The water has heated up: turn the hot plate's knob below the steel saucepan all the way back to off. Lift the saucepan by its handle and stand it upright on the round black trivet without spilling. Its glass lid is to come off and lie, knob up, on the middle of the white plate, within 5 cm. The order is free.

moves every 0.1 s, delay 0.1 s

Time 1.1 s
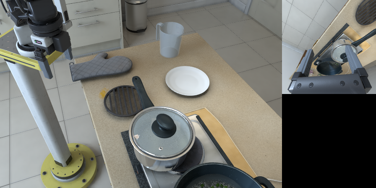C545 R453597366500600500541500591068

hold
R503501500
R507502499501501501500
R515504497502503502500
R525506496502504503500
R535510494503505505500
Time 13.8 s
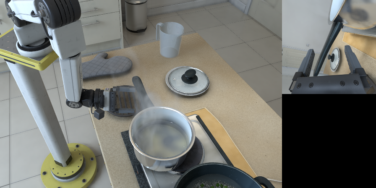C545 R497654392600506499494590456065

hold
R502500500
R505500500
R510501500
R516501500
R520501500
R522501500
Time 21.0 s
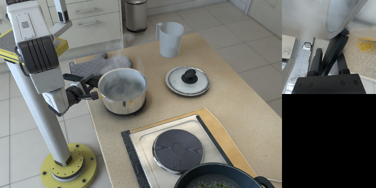C545 R454672440551509586532591472029

hold
hold
R500498500496500497500
hold
hold
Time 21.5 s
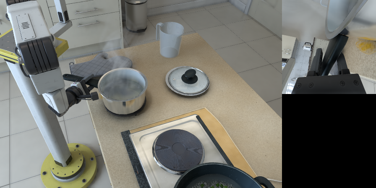C545 R454672440551510586531590471028

hold
R500498500496500497500
hold
hold
hold
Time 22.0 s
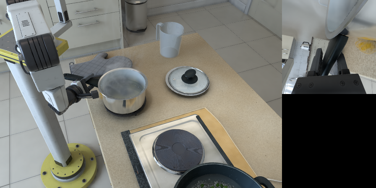C545 R454672440550512586531590469028

R500499499498500497537
R500501499502500500500
hold
R500501500
hold
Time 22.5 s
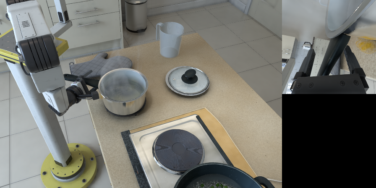C545 R454672440550511586530591471065

hold
hold
hold
R498501496502501499500
R496501490504501499500
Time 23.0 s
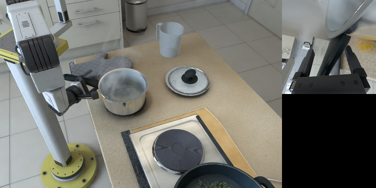C545 R454672440550511586531590470065

R492500482504501500500
R490499475502502502500
R493499465503504504500
R499500457505507506500
R508501451507511508500
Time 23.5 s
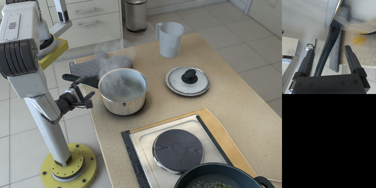C545 R450672429554507584528592474065

R515502447508513510492
R520503445508513511500
R523504444508513510482
R525505444507512510500
R526506445507512510488
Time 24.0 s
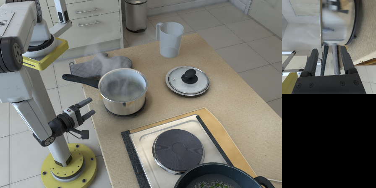C545 R458673401570507572507598484046

R526506446507512509500
R527507446507512509491
R528508446507512509500
R529508447507512510500
R530509449508513510500
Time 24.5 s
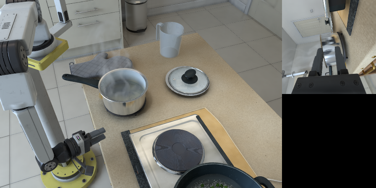C545 R472677372581512557488599497025

R531510452508514511500
R530512458507513510500
R528512465507512509500
R524511475505510508500
R519509483503507506500
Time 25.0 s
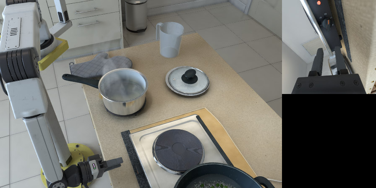C545 R488682348589520540472595515025

R512506491502504503500
R507504497
R503502499
R501501500
hold
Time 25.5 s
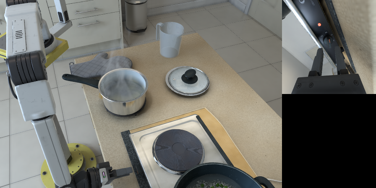C545 R494685343591524535468592521025

hold
R503501501
R506502503
R510503505
R513503506
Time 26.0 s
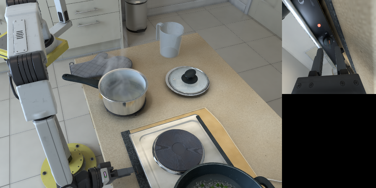C545 R495685344591524535468592521025

R513504506
R512504506
R509502504
R505501501
R504501501500500501497
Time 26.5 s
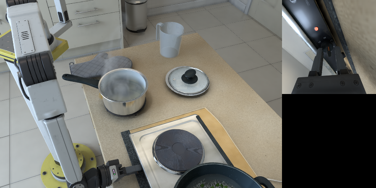C545 R501687347591524535468592521024

hold
R503501501500500501497
hold
R500500500500500500497
hold
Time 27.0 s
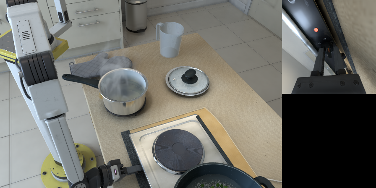C545 R502687347591524535467592521019

R500500500500500500497
hold
R500500500500500500497
hold
hold
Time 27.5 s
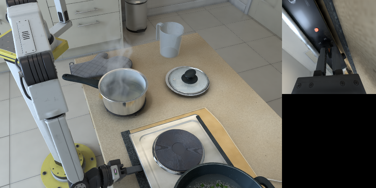C545 R502687347591524535467592521011

hold
R499500500496499499500
R499500500491498497500
R499500500484496494500
R500500500478494492500
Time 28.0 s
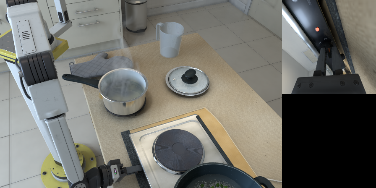C545 R502687347591524534469594515011

R499500500472492490500
R499500500468491488500
R499500500466491488500
R500500500466491488500
R500500500466491488500
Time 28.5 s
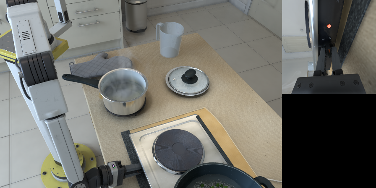C545 R502687347591524534489593464011

R500500500466490487500
R501500500466490487497
R501500500466491488500
R501500501466491488500
R501500501467491488500
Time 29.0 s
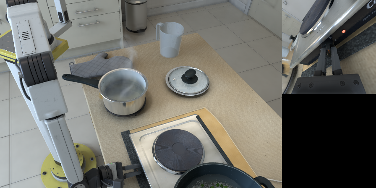C545 R502687347591524535517554417010

R501500501470492489500
R501500501474493490500
R501500501481495493500
R501500501488497496500
R501500501494499498500
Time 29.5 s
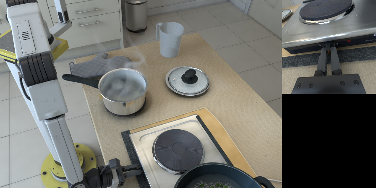C545 R502687347591524535535503406008

hold
hold
R501500501500500500520
hold
hold
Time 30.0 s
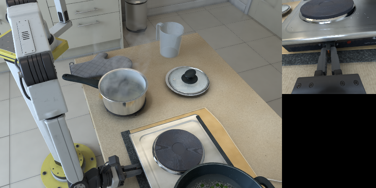C545 R502687347591524534536498407010

hold
hold
R498499499
R495498498
R490496496
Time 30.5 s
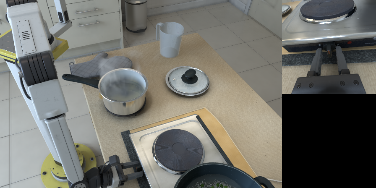C545 R502687347591524534536498407028

R485493495500500500520
R480488493
R478482492500500500529
R477474491
R479468492
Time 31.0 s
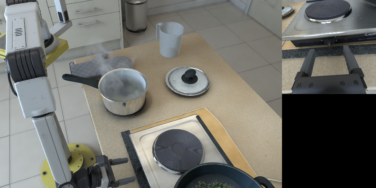C545 R493682344591524534536498407068

R484468493
R488471495
R492478498
R495486499
R498493499
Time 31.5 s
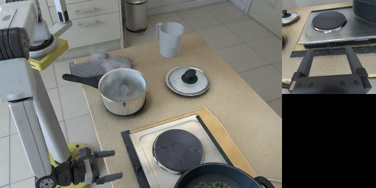C545 R485667341591524534536498407068

hold
hold
hold
hold
hold
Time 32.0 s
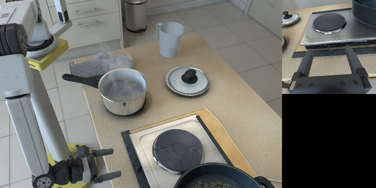C545 R485665340591524534536498407068

hold
hold
hold
hold
hold
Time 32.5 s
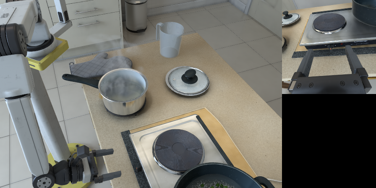C545 R485665340591524534536498407068

hold
hold
hold
hold
hold
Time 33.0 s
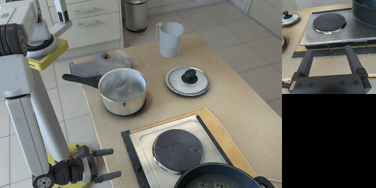C545 R485665340591524534536498407068

done
